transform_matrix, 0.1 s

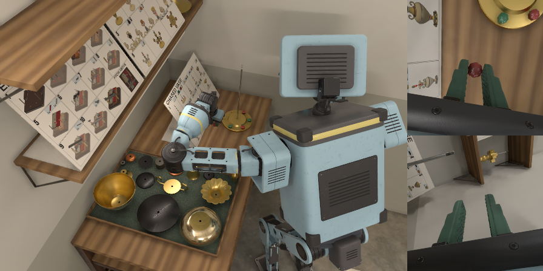R 477 -34 341, 62 70 34, -23 -25 94, 29. L 474 299 116, 23 -25 -94, -71 -70 1, 20. Base. Camera -591 700 1274, 64 -21 -74, -32 -95 -1
right matrix: -0.748 -0.226 0.624 0.477 0.664 -0.254 0.703 -0.034 0.000 0.941 0.340 0.341; gripper: 0.029
left matrix: 0.668 -0.710 0.225 0.474 -0.666 -0.705 -0.246 0.299 0.333 0.014 -0.943 0.116; gripper: 0.020
base: 0.000 0.000 0.000

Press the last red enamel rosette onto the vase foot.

right matrix: -0.748 -0.226 0.624 0.477 0.664 -0.254 0.704 -0.034 0.000 0.940 0.340 0.341
left matrix: 0.560 -0.801 0.211 0.489 -0.742 -0.599 -0.301 0.280 0.367 0.012 -0.930 0.111; gripper: 0.000
